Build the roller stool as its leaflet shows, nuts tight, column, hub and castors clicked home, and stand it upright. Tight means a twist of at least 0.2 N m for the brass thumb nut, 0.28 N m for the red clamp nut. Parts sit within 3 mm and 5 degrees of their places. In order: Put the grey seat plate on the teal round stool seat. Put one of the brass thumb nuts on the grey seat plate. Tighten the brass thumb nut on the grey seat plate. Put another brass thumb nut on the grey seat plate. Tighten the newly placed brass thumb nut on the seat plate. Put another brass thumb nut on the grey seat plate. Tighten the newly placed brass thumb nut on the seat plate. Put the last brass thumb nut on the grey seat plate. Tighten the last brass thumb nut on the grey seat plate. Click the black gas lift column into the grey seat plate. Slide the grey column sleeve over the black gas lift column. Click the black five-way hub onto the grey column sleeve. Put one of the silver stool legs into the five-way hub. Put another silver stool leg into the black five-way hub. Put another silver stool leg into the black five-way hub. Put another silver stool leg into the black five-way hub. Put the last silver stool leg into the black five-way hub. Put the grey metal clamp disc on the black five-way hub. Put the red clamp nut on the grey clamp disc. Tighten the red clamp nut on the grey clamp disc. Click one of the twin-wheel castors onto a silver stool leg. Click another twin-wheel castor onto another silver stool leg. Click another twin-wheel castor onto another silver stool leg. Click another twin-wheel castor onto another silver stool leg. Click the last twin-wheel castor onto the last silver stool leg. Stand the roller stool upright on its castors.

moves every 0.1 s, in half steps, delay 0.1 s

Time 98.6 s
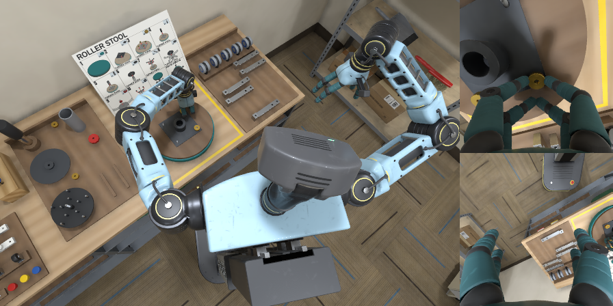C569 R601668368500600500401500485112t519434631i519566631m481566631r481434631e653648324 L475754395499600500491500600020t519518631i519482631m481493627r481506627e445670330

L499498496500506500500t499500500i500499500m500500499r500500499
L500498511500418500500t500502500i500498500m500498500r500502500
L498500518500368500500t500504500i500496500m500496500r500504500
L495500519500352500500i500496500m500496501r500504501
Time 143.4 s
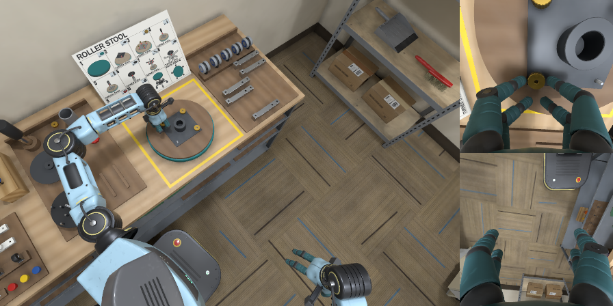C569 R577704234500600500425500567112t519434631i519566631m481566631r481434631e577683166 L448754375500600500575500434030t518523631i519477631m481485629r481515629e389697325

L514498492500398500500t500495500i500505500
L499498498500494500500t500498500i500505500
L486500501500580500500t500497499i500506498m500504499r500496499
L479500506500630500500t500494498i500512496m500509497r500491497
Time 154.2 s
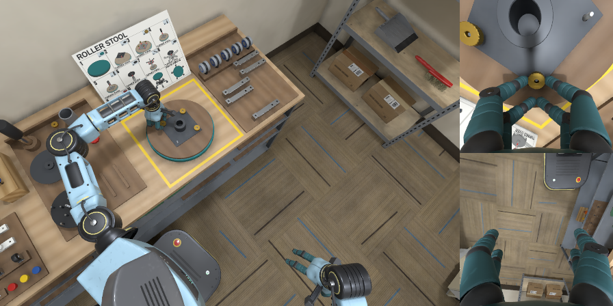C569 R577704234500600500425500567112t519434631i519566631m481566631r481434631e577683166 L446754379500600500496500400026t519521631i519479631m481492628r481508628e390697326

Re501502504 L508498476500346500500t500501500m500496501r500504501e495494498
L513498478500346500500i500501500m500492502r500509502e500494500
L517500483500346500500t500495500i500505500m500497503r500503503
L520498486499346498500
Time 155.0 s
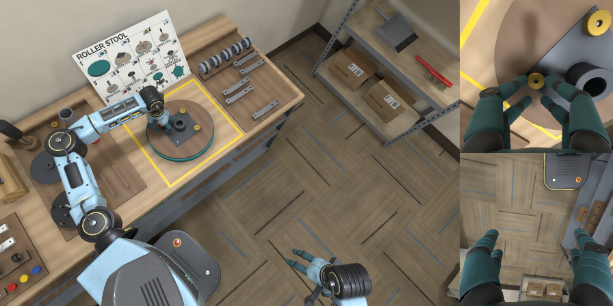C569 R577704234500600500425500567112t519434631i519566631m481566631r481434631e577683166 L450754374500600500600500490023t519519631i519480632m481485631r481515631e390697326

L480500508500642500500t500490496i500515494m500513494r500487494
L482498514500652500500
L485498517500654500500t500490497i500515494
L488498520500654500500m500505498r500495498e507496506
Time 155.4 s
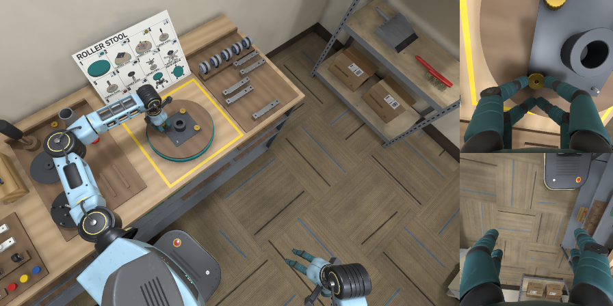C569 R577704234500600500425500567112t519434631i519566631m481566631r481434631e577683166 L447754376500600500561500421020t519518630i519482631m481494627r481506627e389697325

L494498522500654500500e510496509
L500498522502654499500e514496509
L504498520502638499500t500493498i500511497m500504499r500496499e514500509
L500498506502556499500t500497499i500504499m500501499r500499499e506500504
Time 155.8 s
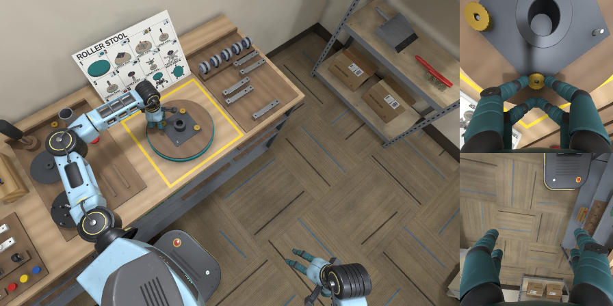C569 R577704234500600500425500567112t519434631i519566631m481566631r481434631e577683166 L446754379500600499487499401020t519518631i519482631m481494627r481506627e391697326

L497498493500460500500t500501500i500499500m500499500r500501500
L495498483500388500500t500503500i500497500m500497500r500503500
L499498477500358500500t500504500i500495500m500495500r500505500
L503498475500348500500m500496500r500504500
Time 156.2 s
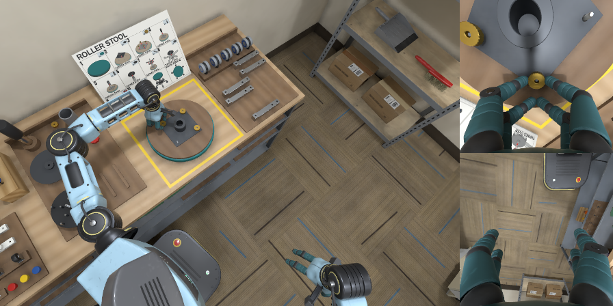C569 R577704234500600500425500567112t519434631i519566631m481566631r481434631e577683166 L446754379500600500485500401024t519520631i519480631m481492628r481508628e391697326

L508500476500346500500t500502500i500499500
L513498478500346500500t500499500m500492502r500508502
L517498483500346500500t500496500i500505500m500497503r500504503e504496505
L520498486500346500500i500505500m500498503e509496507
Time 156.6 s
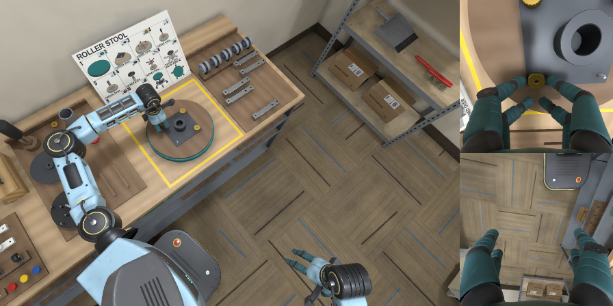C569 R577704234500600500425500567112t519434631i519566631m481566631r481434631e577683166 L448754375500600500575500434029t519522631i519477631m481486629r481514629e389697325

L518500491499362498500t500496500i500505500e509496507
L507498495499444498500t500496500i500502500e503500503
L491498499500540500500t500498499i500505498m500502499r500498499e496500500
L483498505500612500500t500495498i500511496m500508497r500493497e493500498
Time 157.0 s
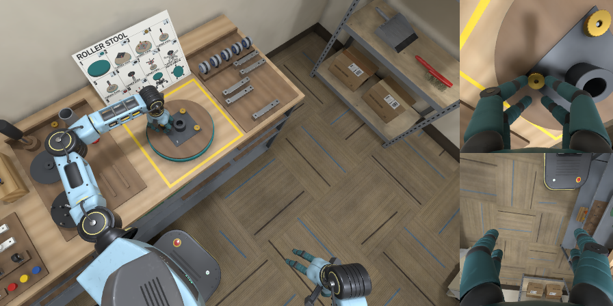C569 R577704234500600500425500567112t519434631i519566631m481566631r481434631e577683166 L450754374500600500600500490023t519519631i519480632m481485631r481515631e390697326

L480498508500642500500t500492497i500516494m500513495r500487495e497500497
L482498514500652500500t500491497e498500501
L485498517500654500500t500490497i500515495m500508497r500492497e503500503
L490498519502654499500e509500505
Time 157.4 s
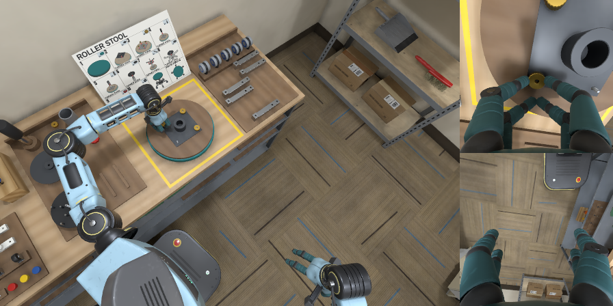C569 R577704234500600500425500567112t519434631i519566631m481566631r481434631e577683166 L447754376500600500561500421020t519519631i519482631m481494628r481507627e389697325

L495498521502654499500e512500508
L500498522502654499500e516500509
L504498520500638500500t500493498i500512496m500504498r500496499e517500510
L500498506500556500500t500498500i500504499m500501500r500499500e509500505
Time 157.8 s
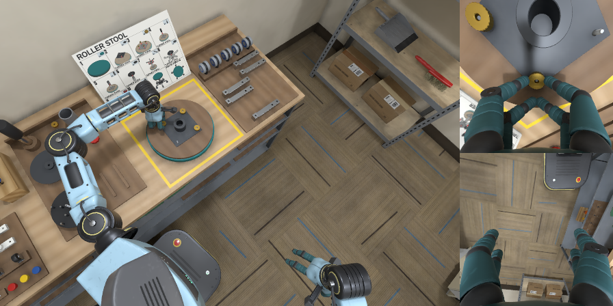C569 R577704234500600500425500567112t519434631i519566631m481566631r481434631e577683166 L446754380500600500477500403020t519518631i519482631m481494628r481507627e391697326

L497498493500460500500t500501500i500499500m500499500r500501500
L495498481501388502500t500503500i500497500m500497500r500503500
L499498475501358502500t500504500i500495500m500495500r500505500
L503498475500350500500
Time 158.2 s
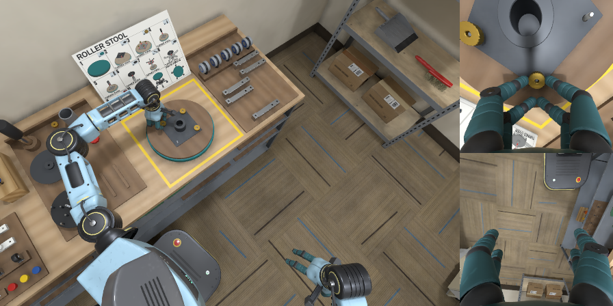C569 R577704234500600500425500567112t519434631i519566631m481566631r481434631e577683166 L446754379500600499485499401024t519520631i519480631m481493628r481508628e391697326

L508498477500346500500
L513500478500346500500t500499500i500499500m500491502r500507502
L517500483500346500500t499495500i500505500m500496503r500503503
L520498486500346500500e507496506
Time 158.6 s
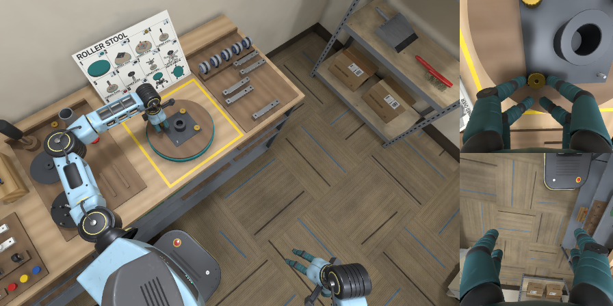C569 R577704234500600500425500567112t519434631i519566631m481566631r481434631e577683166 L447754376500600500567500426030t519523631i519477631m481488629r481513628e390697325

L520498492500354500500t500495500i500506500e509496507
L515498494500394500500t500499500i500506500e509496507
Lt500496499i500506498m500504499r500496499e507500506
L501500497500478500500t500493497i500511495m500510496r500490496
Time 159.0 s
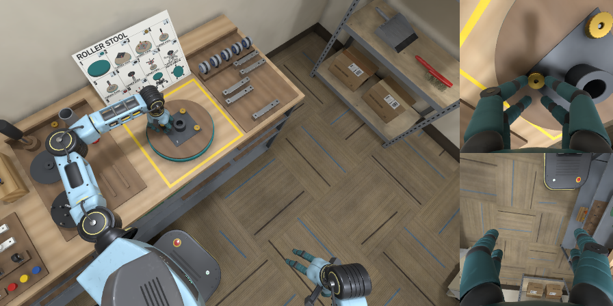C569 R577704234500600500425500567112t519434631i519566631m481566631r481434631e577683166 L450754374500600500600500498022t518519631i519481632m481485631r481515631e391697326

Lt500489496i500515494m500514494r500487494
L499498498m500511495
Lr500493497
L495498498500526500500i500515495
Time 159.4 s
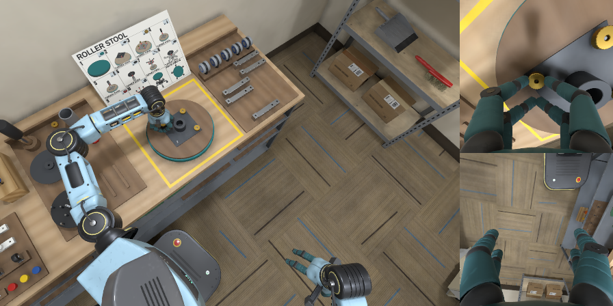C569 R577704234500600500425500567112t519434631i519566631m481566631r481434631e577683166 L451754374500600500600500508020t518518631i519482631m481494628r481506627e391697326

L487498501500574500500
L482498503502618499500
L479498506502642499500
L479498513500652500500
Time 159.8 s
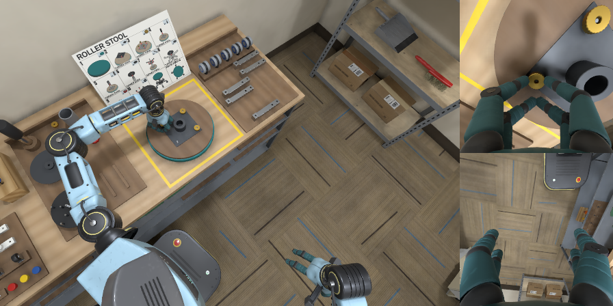C569 R577704234500600500425500567112t519434631i519566631m481566631r481434631e577683166 L449754374500600500594500465020t518518631i519482631m481494628r481506628e390697325

L482498516500654500500
Re500500500 L488498518500654500500e506494504
L491498521502654499500
L498498522502654499500
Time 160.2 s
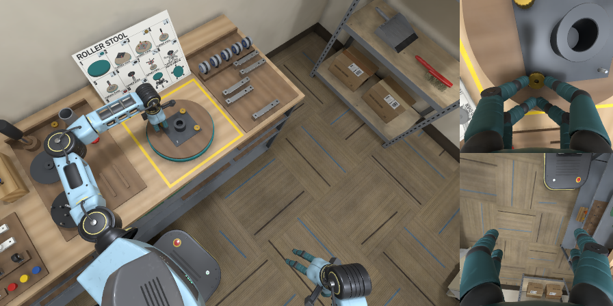C569 R577704234500600500425500567112t519434631i519566631m481566631r481434631e577683166 L446754377500600500531500405020t518518631i519482631m481494628r481506628e390697326

L503498523500656500500
L503498514500602500500t500495499i500508498m500503499r500497499
L499498498500506500500t500499500i500499500m500499500r500500499
L497498486500418500500t500502500i500498500m500498500r500502500
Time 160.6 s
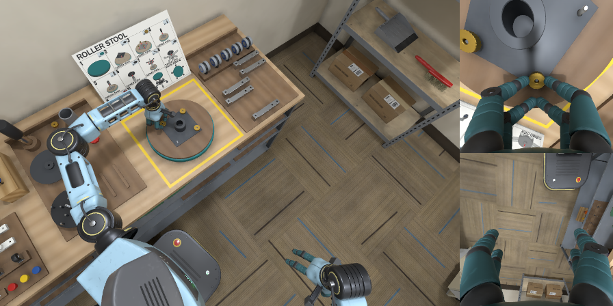C569 R577704234500600500425500567112t519434631i519566631m481566631r481434631e577683166 L446754381500600499461499408020t518518631i519482631m481494628r481506628e392697327

L496498478500370500500t500504500i500496500m500496500r500504500
L501498476500352500500t500505499i500496499m500496500r500505500
L506500476500348500500
L510500477500346500500t500500499i500499500m500492502r500508502
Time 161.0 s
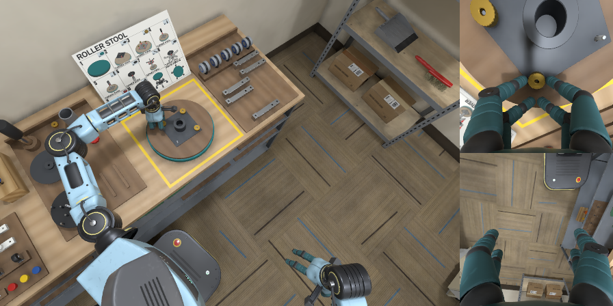C569 R577704234500600500425500567112t519434631i519566631m481566631r481434631e577683166 L446754377500600500528500404029t518523631i519478631m481490628r481511628e390697325

L513500480500346500500t500499500m500491502r500509502e501496502
L518498484500344500500t500491501i500504500m500497503r500502503e506496504
L522498489500346500500i500505500r500500502e510496509
Lt500496500i500505500e509500507
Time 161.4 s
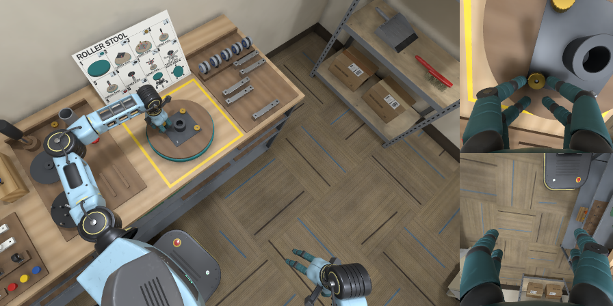C569 R577704234500600500425500567112t519434631i519566631m481566631r481434631e577683166 L449754375500600500593500462025t518520631i519479631m481483630r481517630e390697326

L499498498500494500500t500502499i500502500r500498500
L486500501500580500500t500495498i500506498m500504498r500496499
L479498506500630500500t500491497i500511496m500510496r500491496
L478498511500648500500t500488496i500515494m500513494r500487494
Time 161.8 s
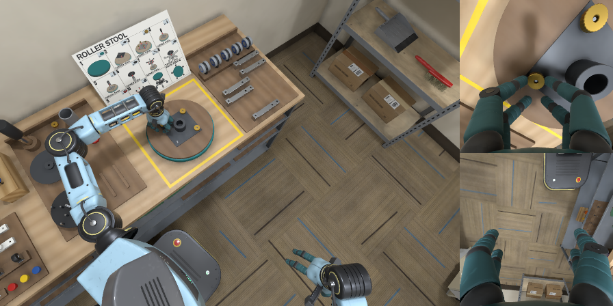C569 R577704234500600500425500567112t519434631i519566631m481566631r481434631e577683166 L449754375500600500593500464021t518518631i519481631m481486630r481514630e390697325

L482498516500654500500t500489497r500490496
L487498520500656500500i500514495m500506498
L492498523502656499500r500497499e509496507
L496498523502654499500e514494507
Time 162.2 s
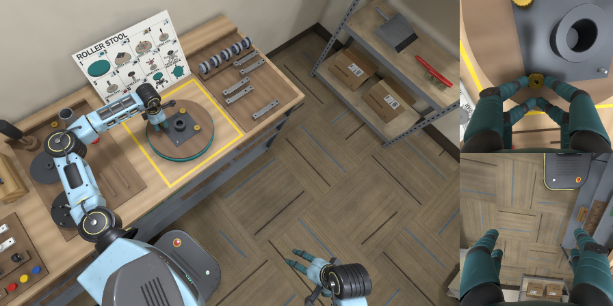C569 R577704234500600500425500567112t519434631i519566631m481566631r481434631e577683166 L447754377500600499541500409020t518518631i519481631m481494627r481507627e390697325

L503498523502654499500m500504498e517494510
L501500514500600500500t500494498i500507498m500502499r500498499
L498498501500506500500t500499500i500499500m500499500r500499500
L495498487500418500500t500502500i500498500m500498500r500502500
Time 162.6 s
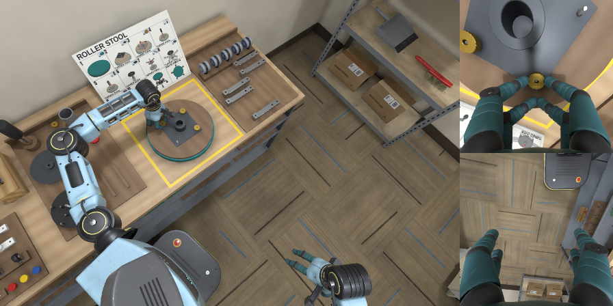C569 R577704234500600500425500567112t519434631i519566631m481566631r481434631e577682165 L446754380500600499460500408020t519518631i519482631m481494628r481507627e392696327

L496498480500368500500t500504500i500496500m500496500r500504500
L501500476500350500500t500505499i500494500m500490501r500510501
L508500476500346500500t500504499m500488502r500511502
L510498477500346500500t500501500i500499500m500489503r500510503
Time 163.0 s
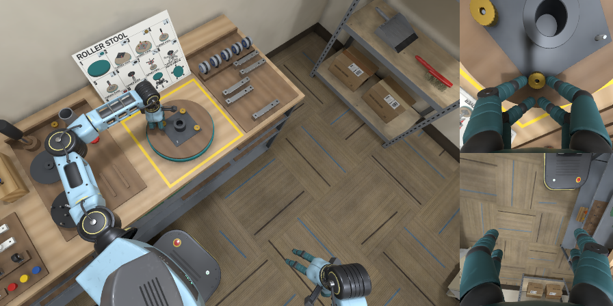C569 R577704234500600500425500567112t519434631i519566631m481566631r481434631e577682165 L446754378500600500528500404030t518523631i519477631m481487628r481513628e390697325

L513498480500346500500m500493502r500507502
L517498483500346500500t500491500i500510500m500502501r500499501
Re499500503 L521498487500346500500t500495500m500503501r500497501e512496508
L514498492500400500500t500495500i500504500m500504500
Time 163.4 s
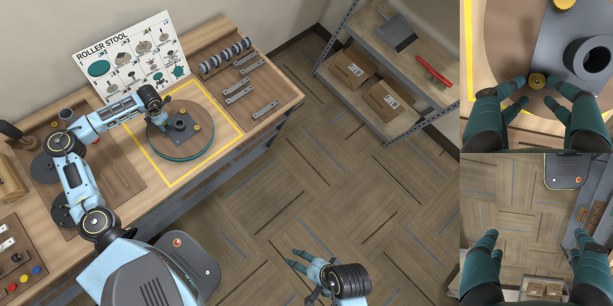C569 R577704234500600500425500567112t519434631i519566631m481566631r481434631e577682165 L449754375500600500592500462024t518520631i519480631m481481631r481519630e390697326

L499498498500494500500t500501500i500499500m500503500r500496500
L487500501500580500500t500496499i500506498m500504499r500497499
L481500505500630500500t500493498i500512496m500509497r500492497
L479498513500648500500t500489496i500517494m500513495r500488495
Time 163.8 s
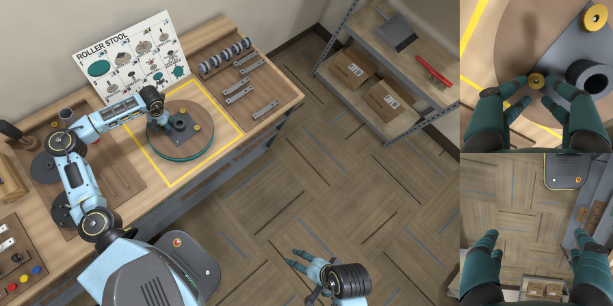C569 R577704234500600500425500567112t519434631i519566631m481566631r481434631e577682165 L449754374500600500596500473023t518519631i519480631m481484631r481516631e390697326

L482498516500654500500
L488498520500654500500t500489496i500516494r500493497
L491498521500654500500
L496498523502654499500
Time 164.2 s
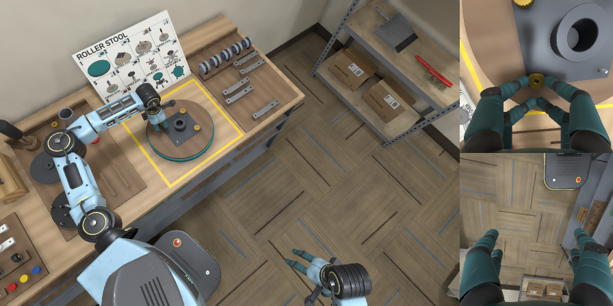C569 R577704234500600500425500567112t519434631i519566631m481566631r481434631e577682165 L446754377500600499531499405020t518518631i519482631m481494627r481507627e390697326

Re500500500 L503498523502654499500e517494510
Re503508503 L504498516502606499500t500495498i500508497m500502499r500498499
L501498502500516500500t499500500i500499500m500501500r500501500
L496498489500434500500t500502500i500498500m500498500r500502500
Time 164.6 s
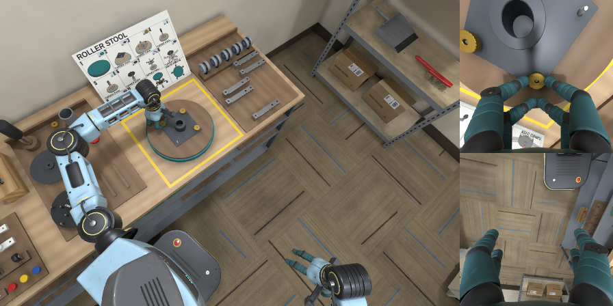C569 R577704234500600500425500567112t519434631i519566631m481566631r481434631e577683166 L446754381500600500458500409021t519519631i519482631m481494627r481507627e392696327

L495498481500388500500t500504500i500496500m500496500r500504500
L497498477500372500500i500496500m500495500r500504500
L502498478500368500500
L506500478500366500500i500499500m500493501r500506501
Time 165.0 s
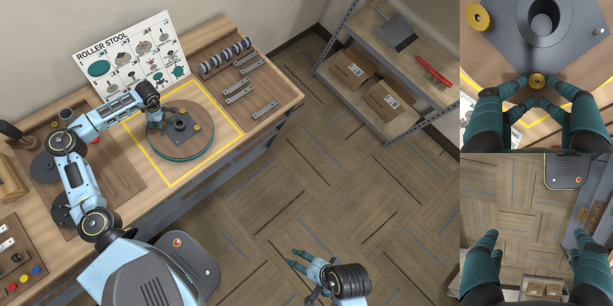C569 R577704234500600500425500567112t519434631i519566631m481566631r481434631e577683166 L446754379500600500507500400028t518522631i519479631m481491627r481510627e390696326

L510500481500366500500m500491502r500508502
L514498481500366500500m500491503r500508503
L516498485500366500500m500493502r500507502
L519498488500366500500t500495500i500505500m500501502r500499502
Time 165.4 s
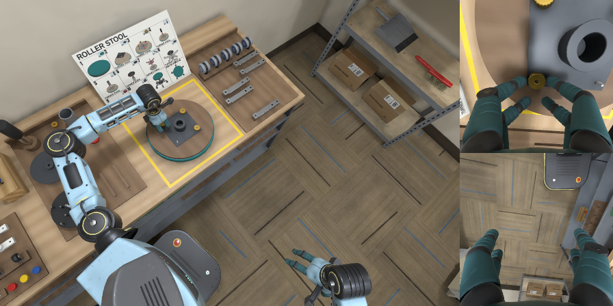C569 R577704234500600500425500567112t519434631i519566631m481566631r481434631e577683166 L448754375500600500575500434029t518523631i519477631m481482629r481518629e389697325

Re500500500 L519498493499366498500e514496507
L516498496499390498500t500495500i500505500r500497501
L510498498500430500500t501500500i500501500m500501500
Lt500496499i500506498m500505498r500495498
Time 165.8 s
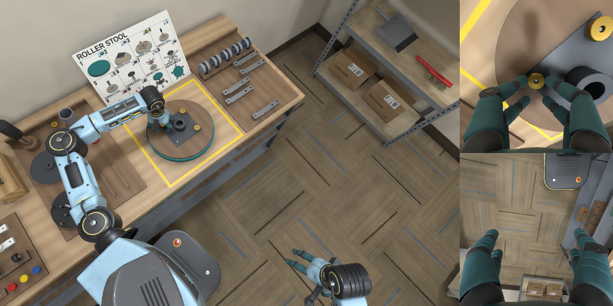C569 R577704234500600500425500567112t519434631i519566631m481566631r481434631e577683166 L451754374500600500600500508023t518520631i519480631m481483631r481517631e391697326

Lt500493497i500512496m500510496r500490496
Lt500490496i500516494m500513494r500487494
Lm500510496r500490496
Lt500488496i500519492m500510496r500490496
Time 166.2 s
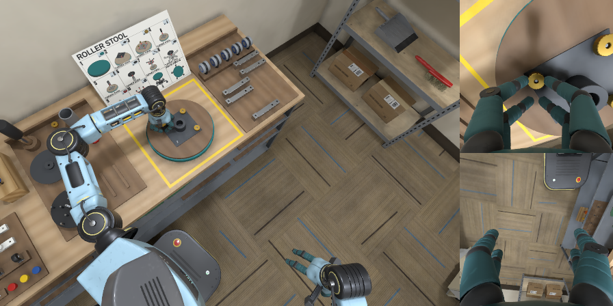C569 R577704234500600500425500567112t519434631i519566631m481566631r481434631e577683166 L451754374500600500599500517021t519518630i519481631m481493627r481508627e391697326

Lt500481493i500529486m500516492r500484492
L499498498500504500500t500479491i500533483m500519489r500481489
L497498497500516500500t500478490i500533482m500519488r500481488
L493498498500532500500
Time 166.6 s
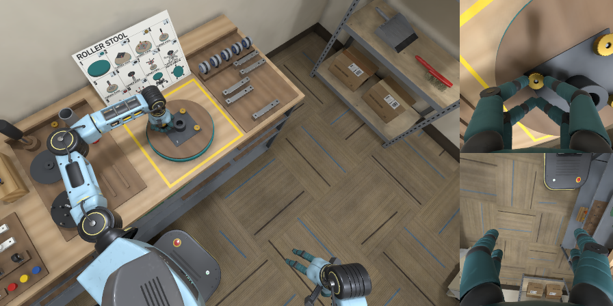C569 R577704234500600500425500567112t519434631i519566631m481566631r481434631e577683166 L451754374500600500599500516019t519517630i519482631m481495627r481505627e392697327

L492498497500542500500
L490498497500548500500
L491498499502550499500
L491498499502550499500
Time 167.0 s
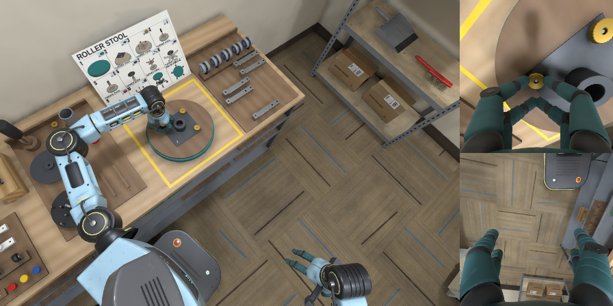C569 R577704234500600500425500567112t519434631i519566631m481566631r481434631e577683166 L450754374500600500600500491019t519517630i519482631m481495626r481505627e391697326

L491498499500550500500
L492498501500550500500
L492498501500550500500
L490498502500550500500
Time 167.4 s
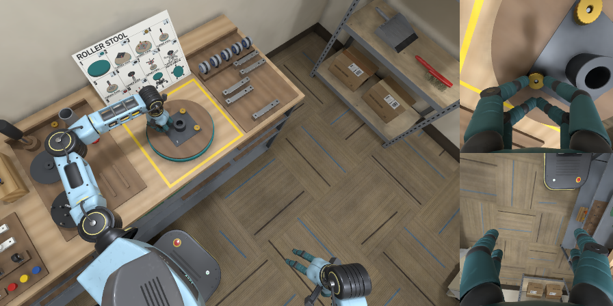C569 R577704234500600500425500567112t519434631i519566631m481566631r481434631e577683166 L449754374500600500594500466019t519517630i519482631m481495626r481505627e390697326

L491498504500550500500
L493498503500548500500
L493498503500548500500
L493498505499550498500
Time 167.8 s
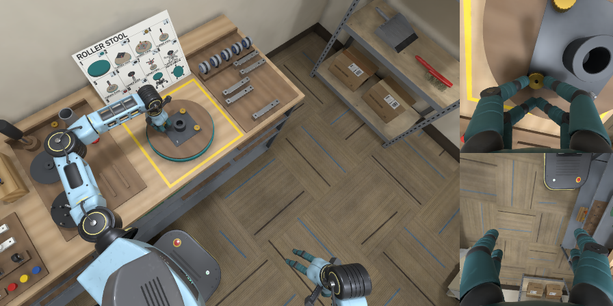C569 R577704234500600500425500567112t519434631i519566631m481566631r481434631e577683166 L448754375500600500580500441019t519517630i519482631m481495626r481505627e390697325

L493498505499550498500
L493498505502550499500
L493498505502550499500
L494498507502550499500
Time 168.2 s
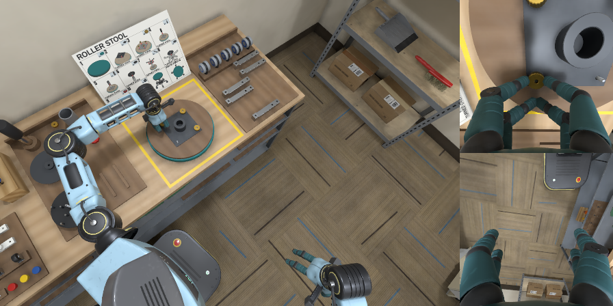C569 R577704234500600500425500567112t519434631i519566631m481566631r481434631e577683166 L447754376500600500557500418019t519517630i519482631m481495626r481505627e389697325

L496498506500548500500
L496498506500548500500
L497498508500550500500
L497498508500550500500
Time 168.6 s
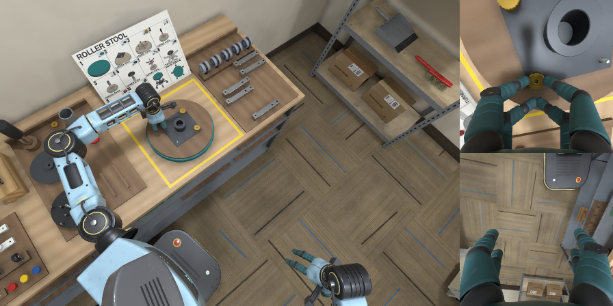C569 R577704234500600500425500567112t519434631i519566631m481566631r481434631e577683166 L446754377500600500531500405019t519517630i519482631m481495626r481505627e390697325

L497498508500550500500
Re500500500 L498498507500548500500e506492504
L498498507502548499500
L498496507502550499500
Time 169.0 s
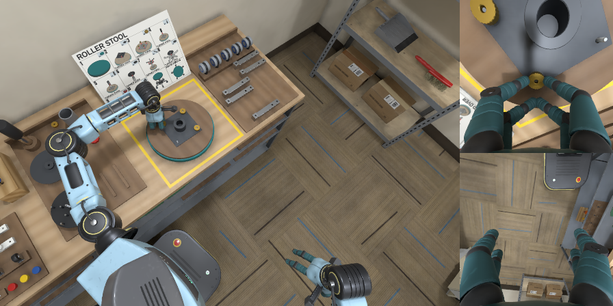C569 R577704234500600500425500567112t519434631i519566631m481566631r481434631e577683166 L446754379500600500502500400019t519517630i519482631m481495626r481505627e391697326

L498498507500550500500
L501498508500550500500
L500498506500548500500
L502498506500548500500
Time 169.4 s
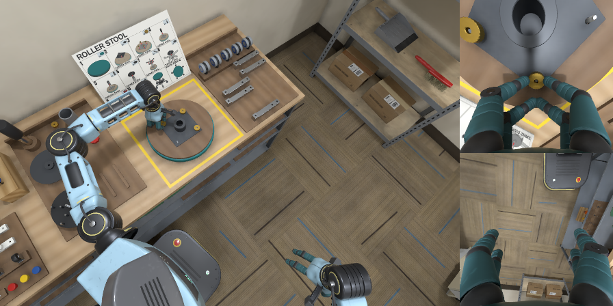C569 R577704234500600500425500567112t519434631i519566631m481566631r481434631e577683166 L446754380500600500473500404019t519517630i519482631m481495626r481505627e391696326

L503498507500550500500
L503498507500548500500
L501498504500534500500
Li501533482
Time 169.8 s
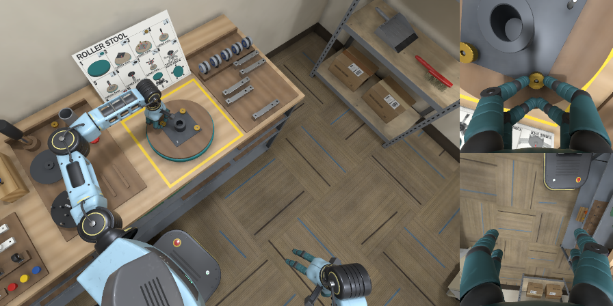C569 R577704234500600500425500567112t519434631i519566631m481566631r481434631e577683166 L447754381500600500447500415018t519517630i519482631m481495626r481505627e393697327

hold
Li501533482
Lt499479491i501533482
Li501533482
